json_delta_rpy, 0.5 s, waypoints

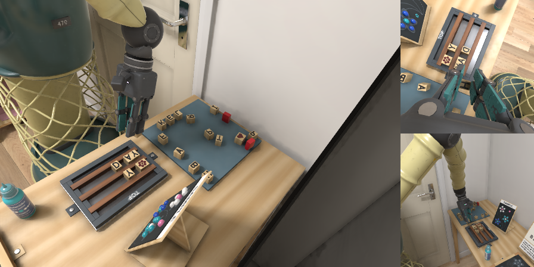R 628 -109 96, 8 -34 -94, -100 -2 -7, 23. Camera 1003 -378 536, -37 60 -71, 79 61 10

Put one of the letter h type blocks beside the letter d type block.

{"arm": {"position": {"x": 15.8, "y": -101.7, "z": -14.1}, "rotation": {"roll": -0.2, "pitch": -7.0, "yaw": -6.4}, "grip": 0.13}}
